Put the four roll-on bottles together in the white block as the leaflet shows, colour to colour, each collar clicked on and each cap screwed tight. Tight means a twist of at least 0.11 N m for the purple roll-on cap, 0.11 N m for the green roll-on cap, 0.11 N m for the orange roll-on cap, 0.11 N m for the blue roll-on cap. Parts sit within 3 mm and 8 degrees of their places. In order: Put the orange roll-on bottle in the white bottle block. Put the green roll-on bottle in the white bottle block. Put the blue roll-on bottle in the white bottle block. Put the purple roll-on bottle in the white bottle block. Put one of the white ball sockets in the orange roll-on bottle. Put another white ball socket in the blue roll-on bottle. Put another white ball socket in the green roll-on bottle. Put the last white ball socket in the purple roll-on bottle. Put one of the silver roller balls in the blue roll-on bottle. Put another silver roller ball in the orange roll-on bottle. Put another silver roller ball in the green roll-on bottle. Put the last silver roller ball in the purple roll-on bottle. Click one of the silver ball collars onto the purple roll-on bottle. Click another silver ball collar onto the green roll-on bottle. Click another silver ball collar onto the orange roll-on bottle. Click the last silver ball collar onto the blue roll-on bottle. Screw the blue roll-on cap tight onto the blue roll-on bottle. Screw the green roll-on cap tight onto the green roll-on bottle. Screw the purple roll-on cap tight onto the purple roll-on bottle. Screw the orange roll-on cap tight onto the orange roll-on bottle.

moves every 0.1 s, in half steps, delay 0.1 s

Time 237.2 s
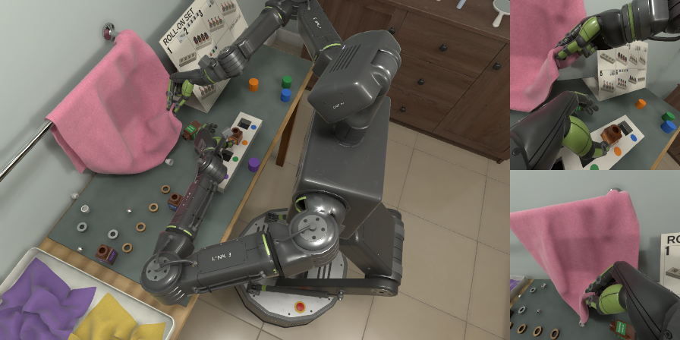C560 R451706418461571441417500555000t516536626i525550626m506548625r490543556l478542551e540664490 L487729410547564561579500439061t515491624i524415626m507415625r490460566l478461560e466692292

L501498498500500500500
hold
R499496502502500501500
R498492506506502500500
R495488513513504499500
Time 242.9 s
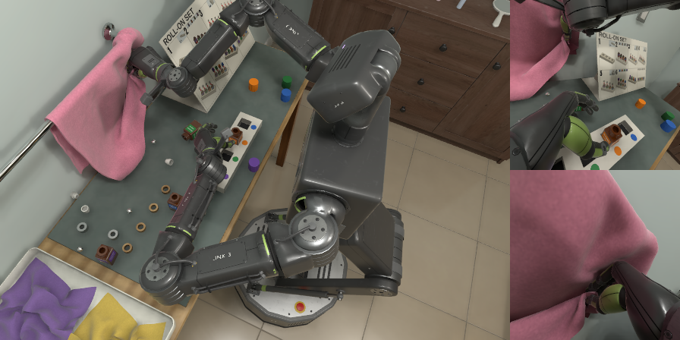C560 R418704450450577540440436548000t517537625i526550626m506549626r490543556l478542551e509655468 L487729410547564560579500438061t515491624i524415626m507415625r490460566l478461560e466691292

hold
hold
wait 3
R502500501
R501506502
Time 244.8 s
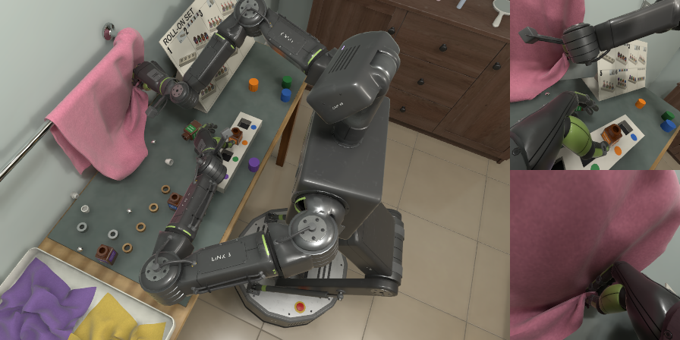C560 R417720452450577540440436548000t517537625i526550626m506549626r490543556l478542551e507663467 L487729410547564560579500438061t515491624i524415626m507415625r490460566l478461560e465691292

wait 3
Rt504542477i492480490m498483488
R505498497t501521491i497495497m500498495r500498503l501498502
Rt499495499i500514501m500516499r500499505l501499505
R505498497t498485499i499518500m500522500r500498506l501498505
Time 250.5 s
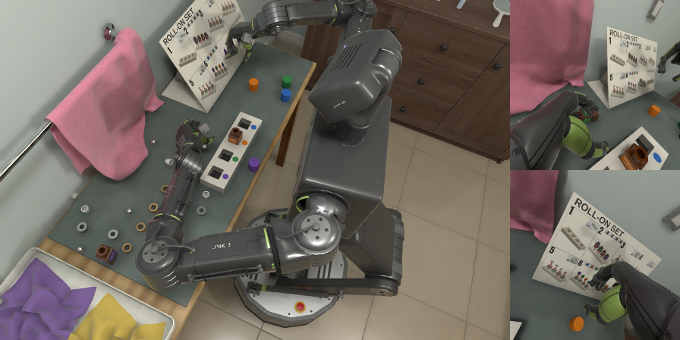C560 R499710480499600500421499561033t515523624i523571625m506571625r490541566l479539560e590677491 L470734417548564560578500437061t515491624i524415626m507415625r490460566l478461560e463684299

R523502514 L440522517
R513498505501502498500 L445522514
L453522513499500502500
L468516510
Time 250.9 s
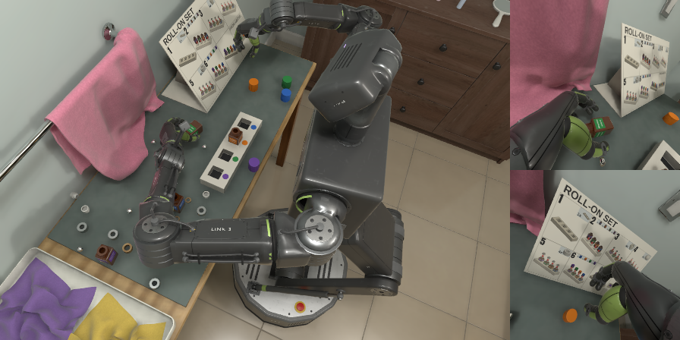C560 R504711485500600499422500563033t515523624i523571625m506571625r490541566l479539560e595682489 L457739421548564560578500437061t515491624i524415626m507415625r490460566l478461560e461676309

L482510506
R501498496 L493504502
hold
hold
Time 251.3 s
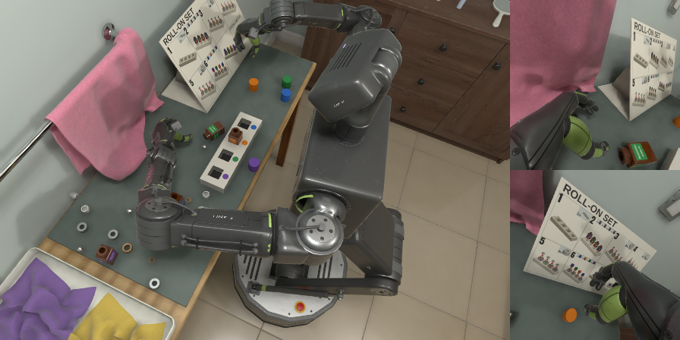C560 R504711485500600499422501563033t515523624i523571625m506571625r490541566l479539560e595682489 L452742423548564560578500437061t515491624i524415626m507415625r490460566l478461560e461673315

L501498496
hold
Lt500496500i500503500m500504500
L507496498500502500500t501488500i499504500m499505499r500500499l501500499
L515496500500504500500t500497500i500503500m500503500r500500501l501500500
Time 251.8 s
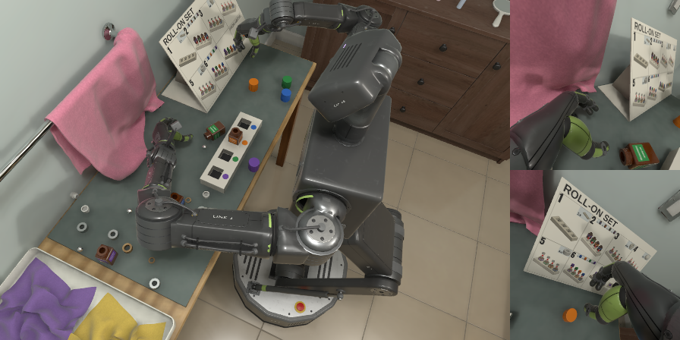C560 R504711485500600499422501563033t515523624i523571625m506571625r490541566l479539560e595682489 L452742423548564560578500437060t515491624i524416626m507416625r490460566l478461560e461673315

L528496503500508500500t501486499i499506499m500507499r500500499l500500499
L538494506502510501500t499504500i500500499m500499500r500500501l500500501
L547492508502512501500i500499500m500499500
L551494509500514500500
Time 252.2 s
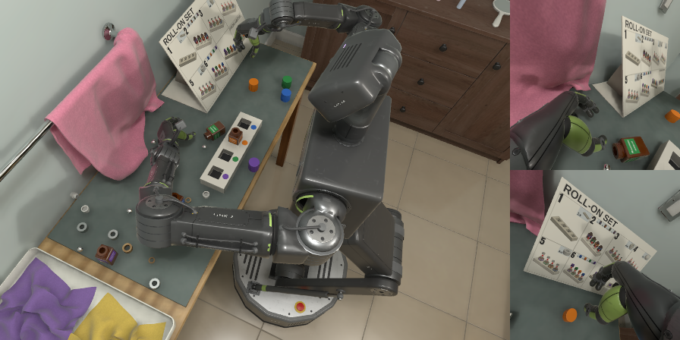C560 R504711485500600499422501563033t515523624i523571625m506571625r490541566l479539560e595682489 L458741424551564557574500433043t516480624i523422625m507422625r490460566l479461559e461673316

L557494511500516500500
L557502511500514500500l500500499
L549520509500510500500
L537536508500506500500
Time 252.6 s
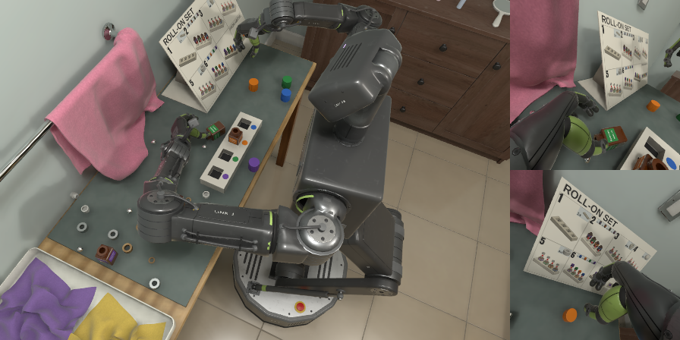C560 R504711485500600499422501563033t515523624i523571625m506571625r490541566l479539560e595682489 L469741426557564551567500426054t515488624i524419626m506419625r490460566l479461560e462672319

L526540505
L515538504
L508526502
L504516501
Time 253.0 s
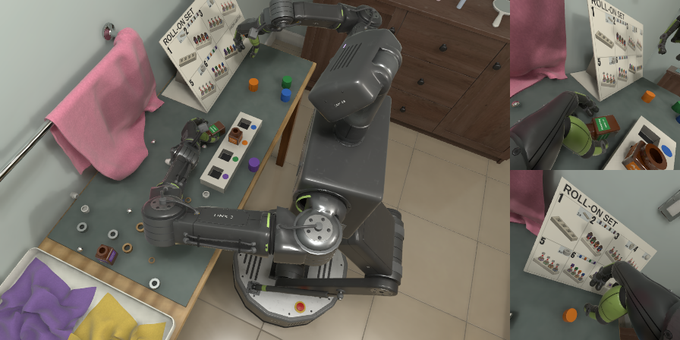C560 R504711485500600499422501563033t515523624i523571625m506571625r490541566l479539560e595682489 L475750428558564550565500424054t515488624i524419626m506419625r490460566l479461559e463682320

L502506501
hold
L501498498
hold
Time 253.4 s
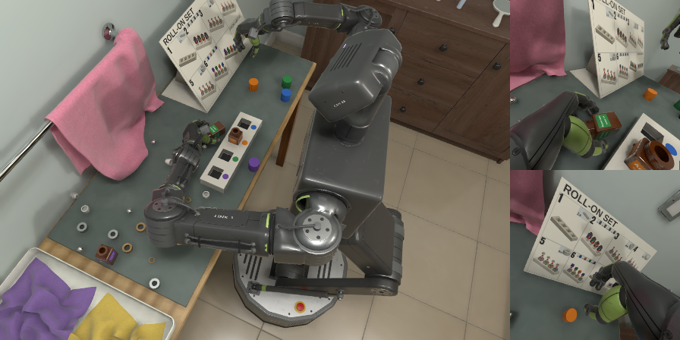C560 R504711485500600499422501563033t515523624i523571625m506571625r490541566l479539560e595682489 L476752429558564550565500424054t515488624i524419626m506419625r490460566l479461559e463684320

Lt500495500i500505500m500505500
L504498499
L508498502t500495500i500505500m500505500
Lt500496500i500505500m500505500
Lt500496500i500505500m500505500
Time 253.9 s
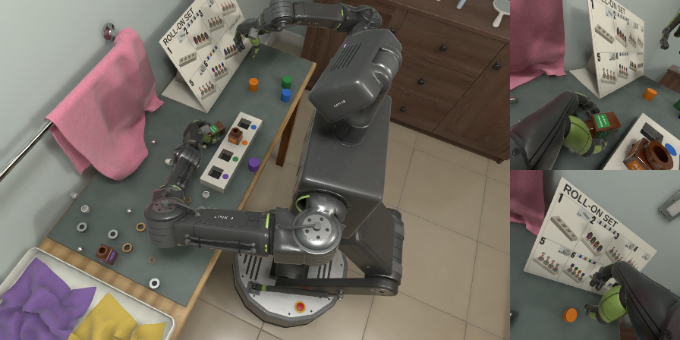C560 R504711485500600499422501563033t515523624i523571625m506571625r490541566l479539560e595682489 L476752429558564550565500424044t515483624i524424626m506424625r490460566l479461559e463685320

Lt500496500i500506500m500505500
Lt500496500i500506500m500505500
Lt500496500i500506500m500505500
Lt501492499i500504499m500503499r500500499
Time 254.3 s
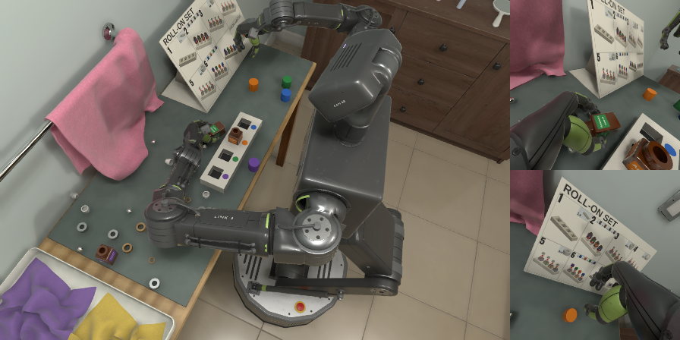C560 R504711485500600499422501563033t515523624i523571625m506571625r490541566l479539560e595682489 L476752429558564550565500424036t515480624i524429626m506429625r490460566l479461559e463685320

Lt502475493i499511496m499510496r500500497l500500498
Lt504461485i498518494m499517493l501500497
Lt505458482i497521493m499519492r500500497
Lt505458483i497523493m499521492r500500497l501499497
Lr500500497
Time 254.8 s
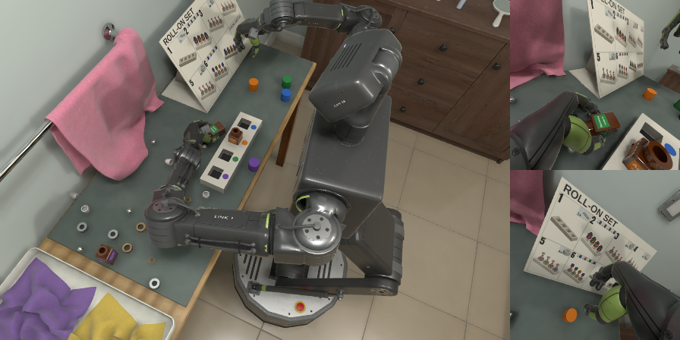C560 R504711485500600499422501563033t515523624i523571625m506571625r490541566l479539560e595682489 L476752429558564550565500424032t515477624i524430625m506430625r490460563l479461557e463685320

Lm499521491r500500497l500500498
Lt505458482r500500497l500500498
hold
L501496498r500499497l500499498
L499490496
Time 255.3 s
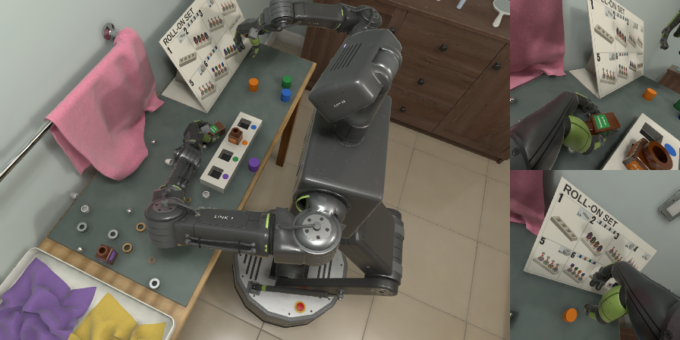C560 R504711485500600499422501563033t515523624i523571625m506571625r490541566l479539560e595682489 L476752429558564550565500424032t515477624i524431625m506431625r490460559l479460553e463685320

L496480493
L490462489499502502500r500499499l500499499
L489448485500504506500
L491448477498508514500
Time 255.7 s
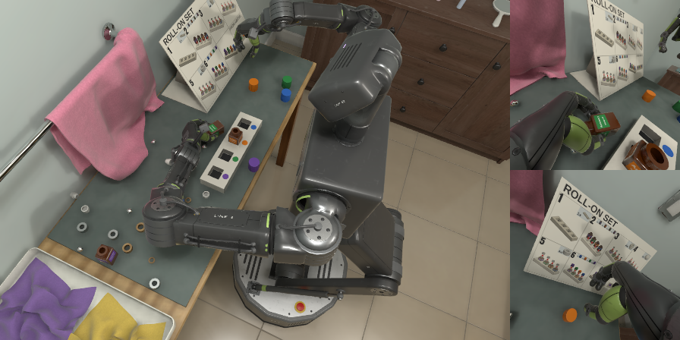C560 R504711485500600499422501563033t515523624i523571625m506571625r490541566l479539560e595682489 L475748428558565549565500424032t515477624i524431625m506431625r490459557l478459552e462680320

L494456474496512524500r499499499
L498464475497516528500
L502474476497516528500
L504476478495516528500
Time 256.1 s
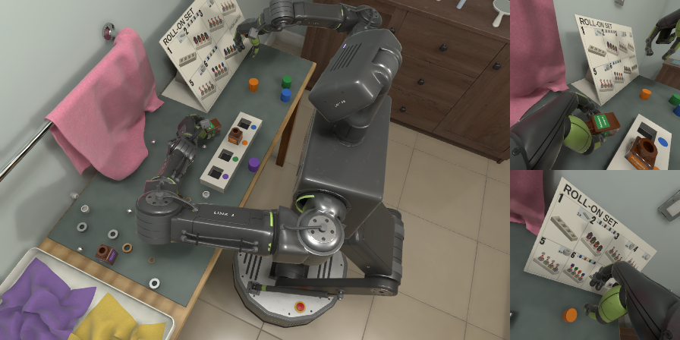C560 R504711485500600499422501563033t515523624i523571625m506571625r490541566l479539560e595682489 L473739423551574544558508419032t515477624i524431625m505431625r490458556l478458551e462668317

L504474478495516528500
L506474479497516528500
L504474476497516528500
L504476476497516528500
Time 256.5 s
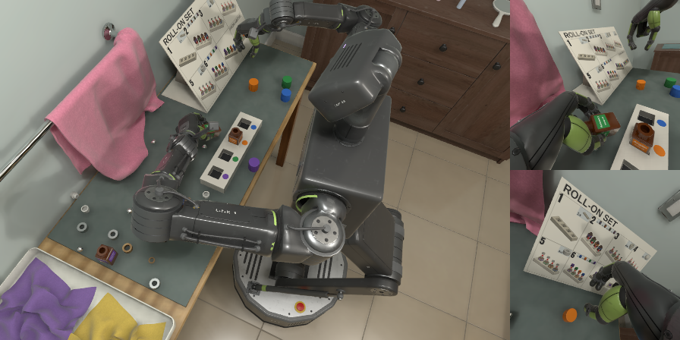C560 R504711485500600499422501563033t515523624i523571625m506571625r490541566l479539560e595682489 L473735418539585536545516412032t515477624i524431625m505431625r490458556l478458551e462660315

L506480479495514528500
L507482479495514528500
L511482480497516528500e511464499
L515486483497516528500
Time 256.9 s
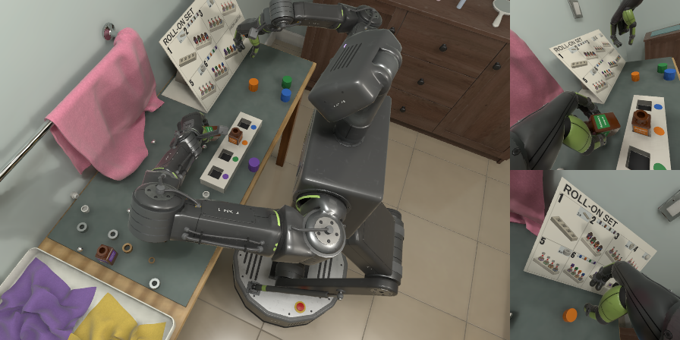C560 R504711485500600499422501563033t515523624i523571625m506571625r490541566l479539560e595682489 L474731414523593529531521407032t515477624i524431625m505431625r490458556l478458551e464652313

L516490486495516528500
L516492486495516528500
L516494486495516528500
L518494486497516528500
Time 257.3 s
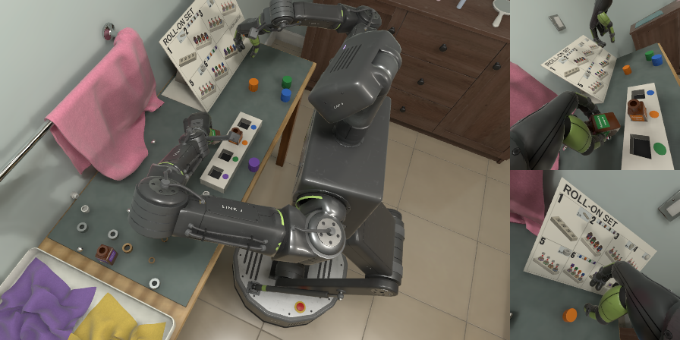C560 R504711485500600499422500563033t515523624i523571625m506571625r490541566l479539560e594683489 L476729411506597524514523404032t515477624i524431625m505431625r490458556l478458551e465647313

L520498487497514528500
L521500489497514528500
L521502489497516528500
L523502490495516528500
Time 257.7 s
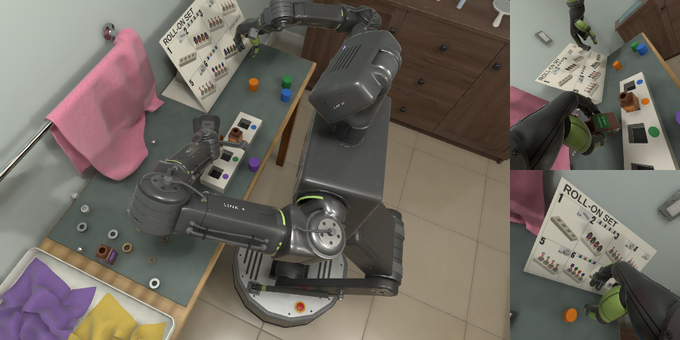C560 R504711485500600499422501563033t515523624i523571625m506571625r490541566l479539560e594683489 L479729408488597522499522402032t515477624i524431625m505431625r490458556l478458551e466644314

L524504488495516528500e500500515
L524504488497514528500e496512509
L524504488497514528500e496516509
L524504488495516528500e497516512
